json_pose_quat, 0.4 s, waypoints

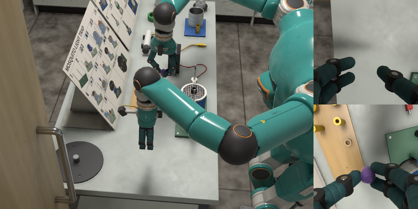R 515 -73 146, 1 0 -100, -98 20 -1, 10, tips 0 -14 145, 12 14 146, -12 13 146. L 535 260 153, 0 0 -100, -1 -100 0, 29, tips 0 24 146, 12 -22 147, -12 -22 146. Base. Camera 444 1130 1140, 5 -72 -69, -100 -8 1
{"right": {"position": [0.515, -0.073, 0.146], "rotation": [0.004, -0.631, 0.776, -0.001], "gripper": 0.010, "thumb": [0.000, -0.014, 0.145], "index": [0.012, 0.014, 0.146], "middle": [-0.012, 0.013, 0.146]}, "left": {"position": [0.535, 0.260, 0.153], "rotation": [0.002, 1.000, -0.005, -0.001], "gripper": 0.029, "thumb": [0.000, 0.024, 0.146], "index": [0.012, -0.022, 0.147], "middle": [-0.012, -0.022, 0.146]}, "base": [0.000, 0.000, 0.000]}

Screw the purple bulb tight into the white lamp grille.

{"right": {"position": [0.458, -0.022, 0.196], "rotation": [0.002, -0.836, 0.548, -0.002], "gripper": 0.000, "thumb": [0.000, -0.006, 0.141], "index": [0.012, 0.008, 0.143], "middle": [-0.012, 0.007, 0.143]}, "left": {"middle": [-0.012, -0.023, 0.146]}}
